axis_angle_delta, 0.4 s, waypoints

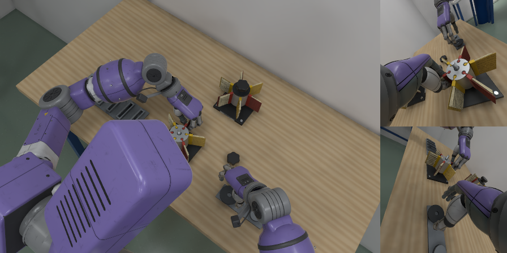R 442 -143 911, 1 2 -100, 50 87 2, 73, tips 15 3 125, 24 91 126, 6 91 125, -10 40 66. L 535 83 921, 2 -7 -100, -14 99 -7, 0, tips 17 -42 123, 23 -53 125, 7 -54 125, -10 -43 56. Base. Camera 115 -203 1852, 39 26 -88, 60 -80 3

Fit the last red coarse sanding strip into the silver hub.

right position: 0.0 0.1 0.0; rotation: 0.08 -1.00 -0.02 0.1; gripper: 7.4; thumb: 0.0 0.0 0.0; index: 0.0 0.0 -0.1; middle: 0.0 0.1 0.0; ring: 0.0 0.0 0.0
left position: -0.6 2.0 -0.1; rotation: -0.02 0.01 1.00 24.4; thumb: 0.0 -1.0 -0.3; index: -0.1 0.4 -0.1; middle: -0.1 0.4 -0.2; ring: 0.0 0.0 0.0
base: 0.0 0.0 0.0
